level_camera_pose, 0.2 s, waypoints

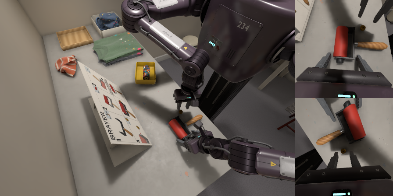R 191 596 374, 3 100 -6, -99 2 -16, 36. L 197 643 235, -29 82 50, 87 1 49, 82. Camera 669, 1 81 58, 100 -1 0
R548649344503600494401502484036 L549661309471582550587501549082

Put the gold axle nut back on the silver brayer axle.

R548652345500600499407500463036
